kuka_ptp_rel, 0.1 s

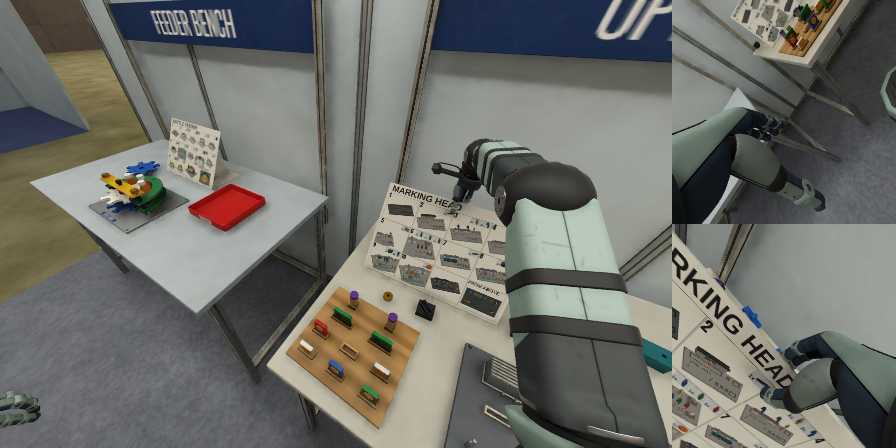R joints 127 17 -25 54 -3 -46 21, 613 -489 246, -14 14 -98, 69 -69 -19, 23, tips 13 20 104, 20 56 105, 5 56 105, -8 34 56. L joints 86 102 108 96 83 -34 -144, 320 476 181, 0 0 -100, -57 82 0, 81, tips 13 10 103, 18 -89 104, 3 -89 105, -11 -90 102. Torso joints 777. Base. Head -13 40. Camera 137 -19 670, 74 -18 -65, -23 -97 0

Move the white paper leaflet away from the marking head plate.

R: GRIP(14.7)
R: SET_thumb({thumb_x 0.0, thumb_y 1.1, thumb_z 0.0})
R: SET_index({index_x 0.0, index_y -1.5, index_z 0.0})
R: SET_middle({middle_x 0.0, middle_y -1.5, middle_z 0.0})
